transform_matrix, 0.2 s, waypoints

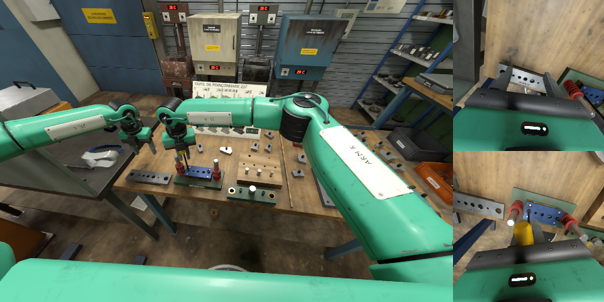R 541 199 149, -1 1 -100, 32 -95 -1, 19. L 592 398 115, -1 0 -100, 8 -100 0, 68. Base. Head 3 46. Camera 137 7 611, 69 3 -72, 5 -100 0
right matrix: 0.946 0.325 -0.005 0.541 0.325 -0.946 0.007 0.199 -0.002 -0.009 -1.000 0.149; gripper: 0.019
left matrix: 0.997 0.079 -0.006 0.592 0.079 -0.997 -0.002 0.398 -0.006 0.001 -1.000 0.115; gripper: 0.068
base: 0.000 0.000 0.000
head: 0.051 0.798

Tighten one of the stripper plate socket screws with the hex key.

right matrix: 0.994 -0.106 -0.003 0.541 -0.106 -0.994 0.008 0.199 -0.003 -0.007 -1.000 0.149; gripper: 0.011
left matrix: 0.997 0.079 -0.007 0.592 0.079 -0.997 -0.002 0.398 -0.007 0.002 -1.000 0.115
head: 0.053 0.798
